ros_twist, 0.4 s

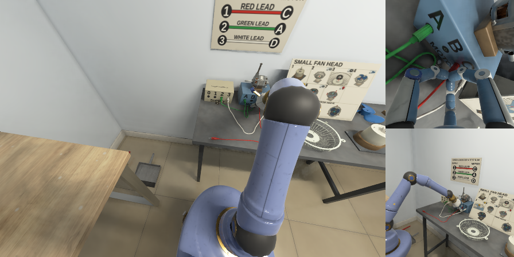R 699 -135 843, 68 -8 -73, 26 -90 35, 1, tips 0 -10 133, 5 2 130, -8 6 134. Base. Camera 16 164 1351, 64 11 -76, 17 -99 0

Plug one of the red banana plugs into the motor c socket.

twist: {linear: {x: -0.013, y: 0.001, z: 0.006}, angular: {x: 0.00, y: 0.00, z: 0.00}}
gripper: {position: 0.023}
thumb: {thumb_x: 0.000, thumb_y: -0.036, thumb_z: 0.008}
index: {index_x: 0.040, index_y: 0.025, index_z: 0.013}
middle: {middle_x: -0.042, middle_y: 0.024, middle_z: 0.015}
cmd_vel: {linear: {x: 0.001, y: 0.000}, angular: {z: 0.001}}
